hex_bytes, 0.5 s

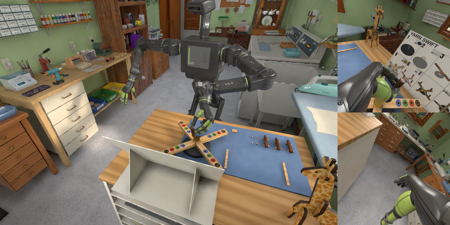R -315 641 1145, 0 100 0, -54 0 -84, 96, tips 15 -12 123, 21 106 124, 4 106 125, -13 107 122, -28 104 102. L 107 504 604, -66 62 -43, -61 -10 79, 11, tips 15 -30 124, 24 -56 126, 7 -55 125, -10 -42 56, -22 -41 51. Base. Camera 1503, -2 56 83, 100 3 0

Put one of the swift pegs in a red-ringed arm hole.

8008008008008008000008008008008008008008008008008008008008008008009FA99AAB874BB3996EFFF800800800800800800800800800800800800800800800800800800
